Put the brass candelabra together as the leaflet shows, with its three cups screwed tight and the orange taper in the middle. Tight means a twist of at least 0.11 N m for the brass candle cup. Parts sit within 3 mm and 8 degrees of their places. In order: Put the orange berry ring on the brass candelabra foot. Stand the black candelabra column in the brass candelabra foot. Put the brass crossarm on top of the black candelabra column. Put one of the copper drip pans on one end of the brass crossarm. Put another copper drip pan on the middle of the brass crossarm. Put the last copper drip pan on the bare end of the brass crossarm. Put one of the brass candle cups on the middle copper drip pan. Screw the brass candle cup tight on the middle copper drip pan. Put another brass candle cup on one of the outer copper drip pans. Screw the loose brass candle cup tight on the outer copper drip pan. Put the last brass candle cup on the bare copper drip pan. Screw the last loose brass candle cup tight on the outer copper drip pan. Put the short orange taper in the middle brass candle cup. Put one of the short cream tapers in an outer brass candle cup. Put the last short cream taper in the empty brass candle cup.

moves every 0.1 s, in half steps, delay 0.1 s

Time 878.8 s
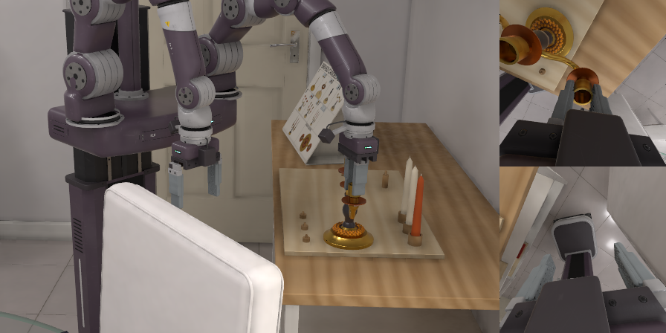C518 R476636613499600500430500428094e452515627 L564638635500600499523500403028e528533671

L499500502501622498500
L499500502501622498500
L499498502500622500500
L499498502502624501500
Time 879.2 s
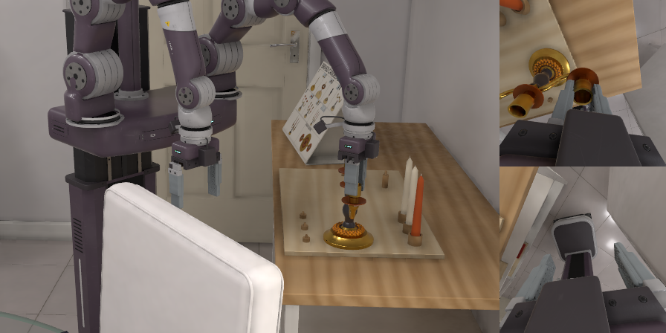C518 R476636613499600500430500428094e452515627 L564638635500600499438499422028e528533671

L499498502501622498500
L499498502500624500500
L499498502500622500500
L499498502501622498500
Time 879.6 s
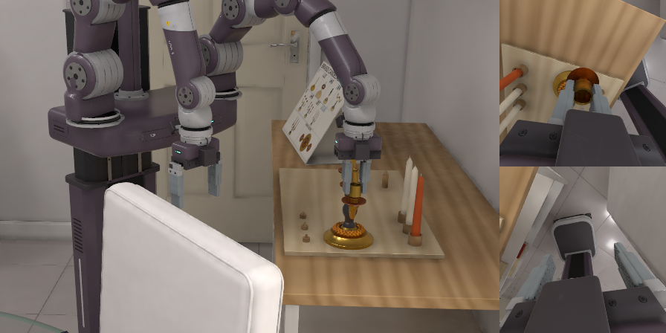C518 R476636613499600500430500428094e452515627 L564638635500600500401500511028e528533671

L500498500500622500500
L500498500500624500500
L500498500500624500500
L500498500501624498500
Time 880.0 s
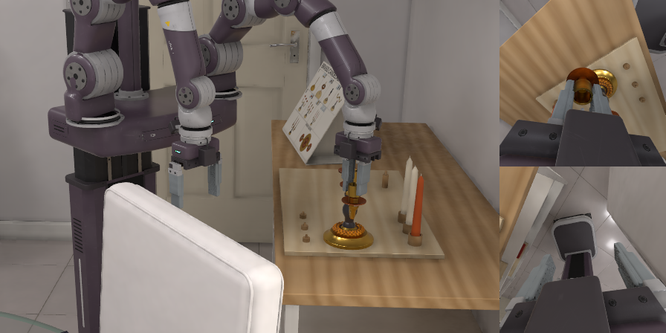C518 R476636613499600500430500428094e452515627 L564638635499600500437500578028e529533671

L497498501500624500500
L497498501500616500500
L497498501500584500500
L497498501500548500514
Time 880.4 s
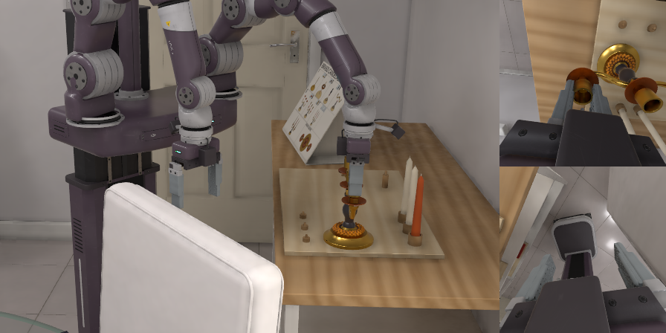C518 R476636613499600500430500428094e452515627 L564638635500600500518500598028e528533671

L497498501500522500510
hold
hold
hold
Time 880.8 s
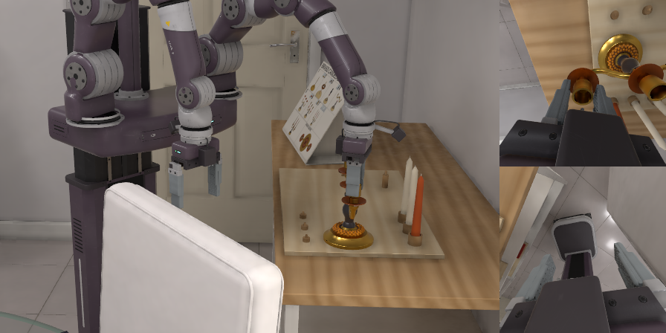C518 R476636613499600500430500428094e452515627 L564638635500600500532500595038e528533671

hold
L499498502500450500500
L499498502500400500500
L499498502500378500500
L500498500501376498500
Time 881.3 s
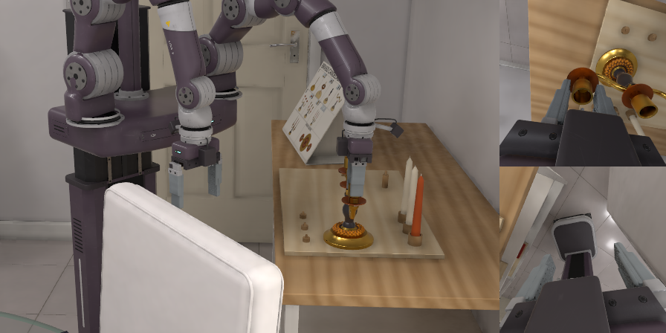C518 R476636613499600500430500428094e452515627 L564638635499600500476500597038e529533671

L498498499501376498500
L497498501500378500500
L497498503500378500500
L499498504500376500500
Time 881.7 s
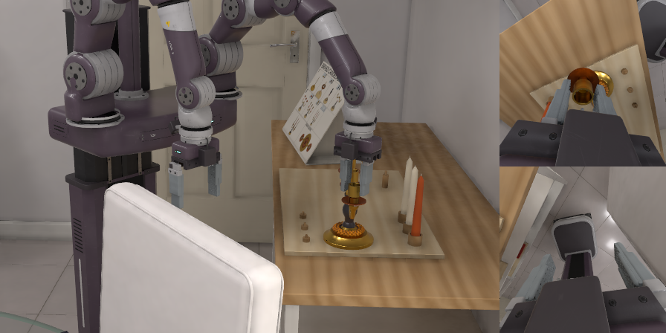C518 R476636613499600500430500428094e452515627 L564638635500600500414500551038e528533671

L499500502500376500500
L499500502500378500500
L497498501500378500500
L497498501500378500500
